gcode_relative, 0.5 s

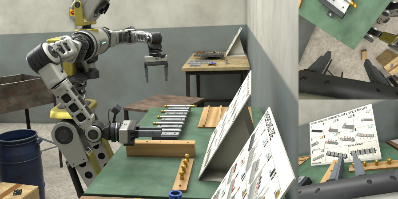R 396 -514 112, 100 5 -4, 5 -100 0, 24. L 310 271 150, 0 0 -100, -96 -29 0, 88. Base. Camera 548 -1799 511, -13 97 -22, 99 12 -5

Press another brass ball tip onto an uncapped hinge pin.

T2 G91 G1 X0.0 Y0.0 Z0.0 A0.0 B0.0 C0.0 S98.0
M100 (base) 81.6 -1.9 -2.4
